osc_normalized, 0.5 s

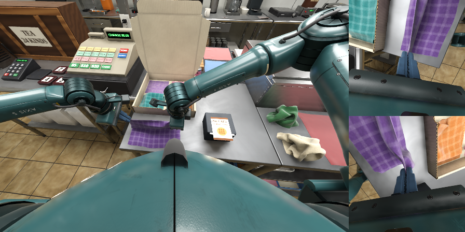R 392 -18 88, 29 -5 -96, 95 -10 29, 2. L 403 204 96, 27 -23 -93, -95 10 -30, 2. Base. Head 0 52. Camera 104 0 498, 62 0 -79, 0 -100 0

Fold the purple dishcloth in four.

[-0.135, 0.002, -0.101, 0.018, -0.133, 0.021, 1.00, -0.138, 0.002, -0.109, -0.014, -0.125, -0.001, 1.00, 0.000, 0.000, 0.000, 0.000, 0.000]
